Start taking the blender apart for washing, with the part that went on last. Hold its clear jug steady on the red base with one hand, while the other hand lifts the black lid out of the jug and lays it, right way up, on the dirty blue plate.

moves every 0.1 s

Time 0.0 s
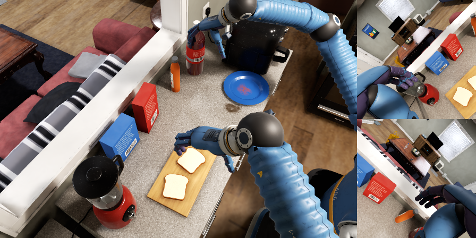C555 R525674454500600500413500550116t515473639i523611642m506611642r489611637e648674487 L517660332501600501586500450116t515527639i523389642m506389642r489389637e582643210

R502498500 L502498500
Lt500501499i500498499
Lt500507496i500491495m500495497r500498499
R502499501 Lt500515491i500487491m500489493r500490495
Lt500518488i500485489m500486490r500487491
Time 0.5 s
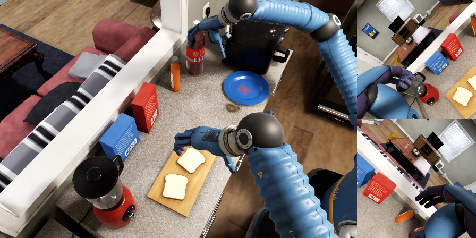C555 R525674454500600500413500550116t515473639i523611642m506611642r489611637e648674487 L517660332501600501586500450116t515534635i523381637m506384639r489385636e582643210

Lt500515487i500485488m500485488r500485489
Li500489492r500485488
Lm500491493
Lm500494497r500494495
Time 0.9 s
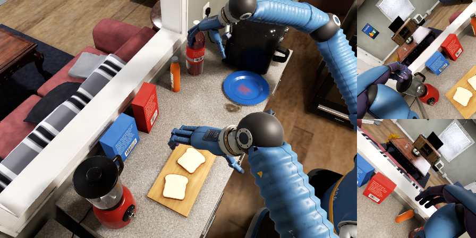C555 R525674454500600500413500550116t515473639i523611642m506611642r489611637e648674487 L517660332501600501586500449116t515549622i523366626m506369627r489366622e582643210

Li500499499
Lt500501499
Rr500488501
Rr499450491
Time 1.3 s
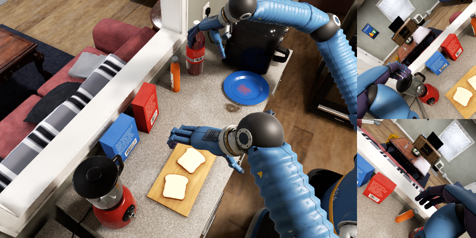C555 R525674454500600500413500550116t515473639i523611642m506611642r489603638e648674487 L517660332501600501586500449116t515549622i523365625m506365625r489364620e582643210

Ri501500500r500428464
Rr502439437
Rr502471445
hold
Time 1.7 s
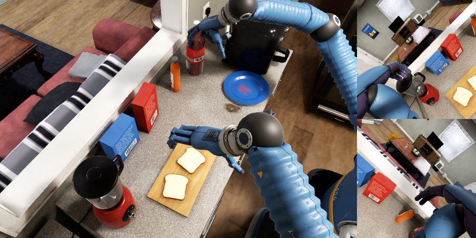C555 R525674454500600500413500550116t515473639i524611642m506611642r491531575e648674487 L517660332501600501586500449116t515549622i523365625m506365625r489364620e582643210

hold
Rr500500498
R502496500 L503496500
R503491500e496499500 L503491500e502491502
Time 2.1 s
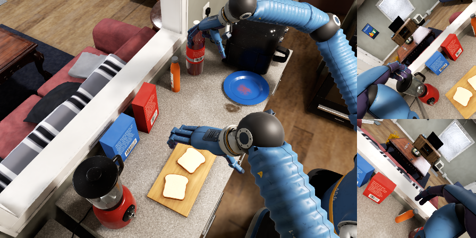C555 R525673454500600500413500550116t515473639i524611642m506611642r491531571e648674487 L517659332501600501586500449116t515549622i523365625m506365625r489364620e582643210

R503484500e495495500 L503484500e504483502
R504477500500500501500e495488500 L504478500500500501500e505475502
R503474500e495484499 L504475500e504473503
R502471500e495481497 L503470500e504471505
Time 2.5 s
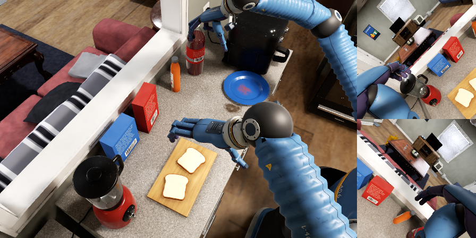C555 R525663453499600500413500550116t515473639i524611642m506611642r491531571e647669487 L518650332500600501586500449116t515549622i523365625m506365625r489364620e585634210

R501472500e495481497 L501472501e502473505
R501477501e496482498 L500476501e501475504
R501480501e497483499 L500480501e500477502
R502479501e497483499 L502479501e500477502
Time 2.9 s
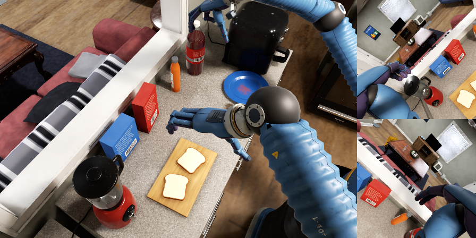C555 R525654453500600500413500550116t515473639i524611642m506611642r491531571e646661485 L517640332500600501586500450116t515549622i523365625m506365625r489364620e586623211

R502478501e497482499 L502477501e500477502
R502478501e497482499 L502478501e500477502
R502479500e497482499 L502478501e499477502
R502479500e497482499 L502478501e499477502
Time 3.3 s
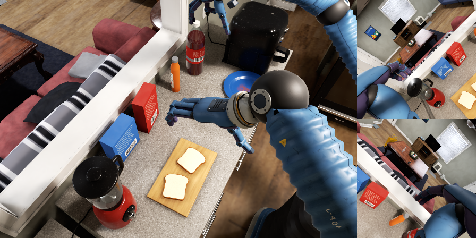C555 R525645453500600500413500550116t515473639i524611642m506611642r491531571e646653485 L517631332500600501586500449116t515549622i523365625m506365625r489364620e587614211

R501479501e497482499 L501478501e499477503
R501479501e496483499 L501479501e499477503
R501479501e496483499 L501479501e498478503
R502479501500500500500e497483500 L502479500e498478502
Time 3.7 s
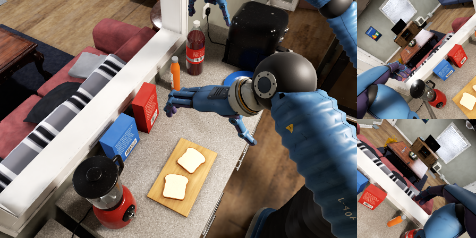C555 R525637454500600500413500550116t515473639i524611642m506611642r491531571e645645485 L517623332500600501586500449116t515549622i523365625m506365625r489364620e587604212

R502479501e496483500 L502479500e498478502
R502480500e496484501 L502480500e498478502
R502485500e497487502 L502484501e497479502
R502491501e497493502 L502490501e497487502
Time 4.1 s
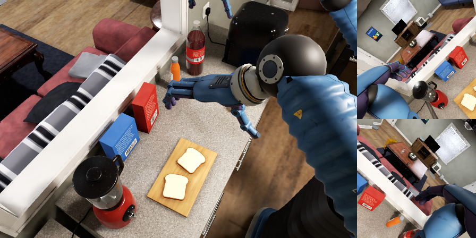C555 R525630454500600500413500550116t515473639i524611642m506611642r491531571e645638485 L517616332500600501586500450116t515549622i523365625m506365625r489364620e588596211

Le498495503
hold
hold
L503496500500500500500
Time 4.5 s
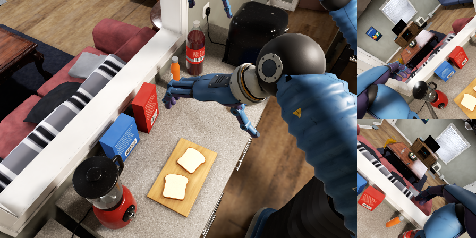C555 R525630454500600500413500550116t515473639i524611642m506611642r491531571e645637486 L516616332500600501586500450116t515549622i523365625m506365625r489364620e588595211

L503496500
hold
Le504494505
L502498501e512488507
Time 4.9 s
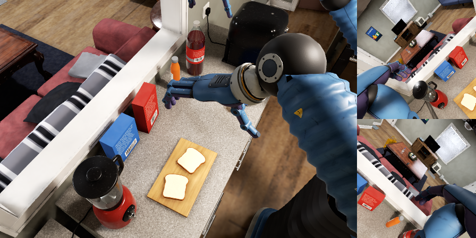C555 R525630454500600500413500550116t515473639i524611642m506611642r491531571e645637486 L516616332500600501586500449116t515549622i523365625m506365625r489364620e589594211

Le517485509
R501500498t500501500 L501501500501500500500t500499502i500503503m500503503r500503503
R495504491500498500500t500505502i500498500m500498500r500500499 L495508497503499499500t500497504i500505505m500506505r500505505
R487508482500496501500t500502501i500499500m500499500 L485519493506497499500i500505504
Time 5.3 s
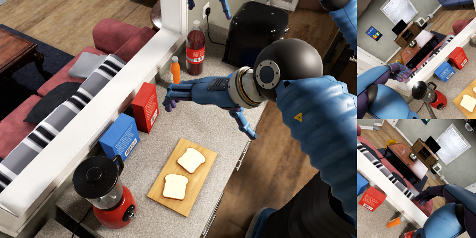C555 R523632452500600500412500548116t515476640i524609642m506610642r491531570e644637485 L515619332501600503587501450116t515547625i523368629m506369629r489368624e593591212

R480513473500495501500i500498500m500498500 L476528490509496498500t500497504i500505504m500504503r500504503
R476517467501494502500i500499500m500499500 L472535488511495498500t500498501i500503501m500501500
R473519462501493502500i499500500r500500501 L469540486513494498500t500501499i500501500m500501500
R473520461500493502500i500501500 L468543486514493498500t500499500i500500501m500501500r500501501
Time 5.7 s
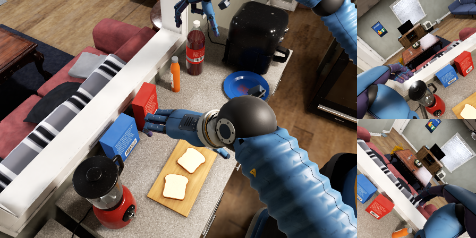C555 R512640438498600501409498540116t515475640i523609642m506609642r491531570e636640481 L502635328503598520591505458116t515546626i523372630m506371630r489371626e586601203

R473521460500492502500 L468544486514493498500t500499501i500500501
R473521461500492503500 L468544488514494498500m500500501
R473521462500492503500 L469544488514494498500
R472522462500492502500 L468544488513493498500
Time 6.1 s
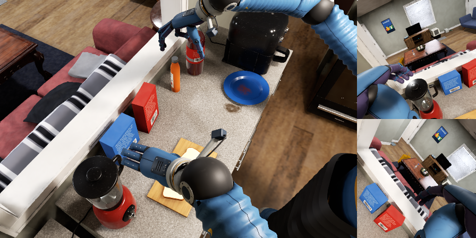C555 R500649421495600501405495530116t515475640i524609642m506609642r491531571e625644475 L488653323504592539594510468116t515544628i523372631m506372631r489371627e579615193

R472521461500492502500 L467545487513493498500
R472521461500492503500 L467546487514494498500
R472521461500492503500 L467545487514494498500
R472521460500492503500 L468545487514493498500e484533490
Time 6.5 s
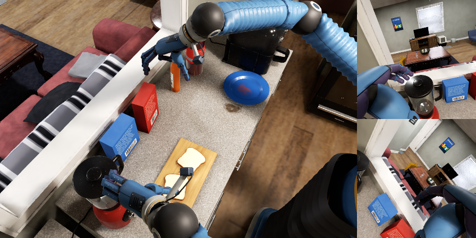C555 R487659404492600500402492518116t515475640i524609642m506609642r491531571e614648467 L473673318503582557597511479116t515544628i523372631m506372631r489371627e572630186

R472522461500493503500 L468545488514493498500e484531492
R473521461500493503500 L468545488514493498500e483532494
R472521462500492503500 L468545488514493498500e483532496
R472522461500492502500 L468546488514493498500e483531498
